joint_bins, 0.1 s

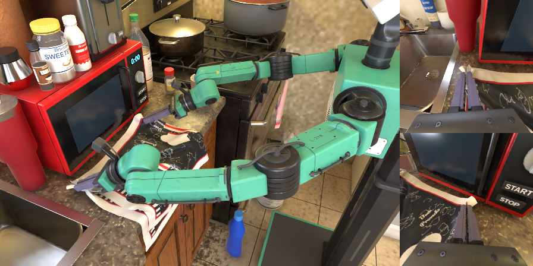R joints 74 -5 -69 43 -148 32 34, 685 168 37, 81 42 -42, 46 -89 0, 2. L joints 83 60 -94 44 -71 24 -17, 688 495 40, 82 15 -55, 17 -98 -1, 4. Torso joints 709. Camera 202 842 622, 31 -72 -62, -92 -39 0

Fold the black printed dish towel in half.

130 133 129 141 126 137 133 0 135 136 126 141 117 126 140 17 128
